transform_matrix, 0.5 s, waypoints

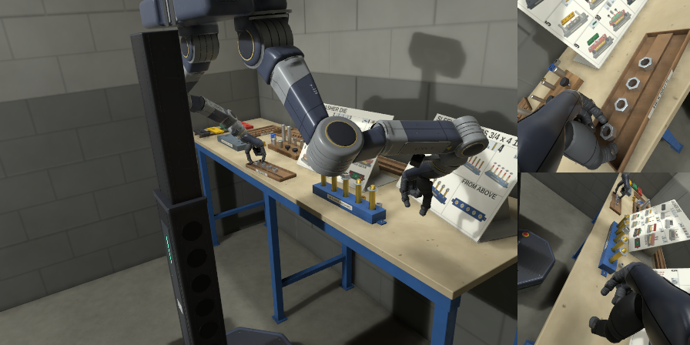R 376 -405 144, 0 -1 -100, 14 99 -1, 23, tips 16 20 124, 15 73 125, 7 43 74, -10 41 66, -22 39 60. L 390 491 28, 0 1 -100, -91 42 0, 20, tips 15 -22 124, 15 -72 125, 6 -43 73, -10 -40 65, -22 -39 59. Base. Camera -357 -979 595, 43 83 -35, 87 -48 -8
right matrix: -0.990 0.138 0.001 0.376 0.138 0.990 -0.006 -0.405 -0.001 -0.006 -1.000 0.144; gripper: 0.023; thumb: 0.016 0.020 0.124; index: 0.015 0.073 0.125; middle: 0.007 0.043 0.074; ring: -0.010 0.041 0.066; little: -0.022 0.039 0.060
left matrix: -0.423 -0.906 0.002 0.390 -0.906 0.423 0.005 0.491 -0.006 0.001 -1.000 0.028; gripper: 0.020; thumb: 0.015 -0.022 0.124; index: 0.015 -0.072 0.125; middle: 0.006 -0.043 0.073; ring: -0.010 -0.040 0.065; little: -0.022 -0.039 0.059
base: 0.000 0.000 0.000

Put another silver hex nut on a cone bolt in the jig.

right matrix: -0.990 0.138 0.001 0.376 0.138 0.990 -0.006 -0.405 -0.002 -0.006 -1.000 0.144; little: -0.021 0.039 0.060
left matrix: -0.423 -0.906 0.001 0.391 -0.906 0.423 0.006 0.491 -0.006 0.001 -1.000 0.026; gripper: 0.016; thumb: 0.015 -0.025 0.124; index: 0.015 -0.070 0.125; little: -0.021 -0.039 0.059
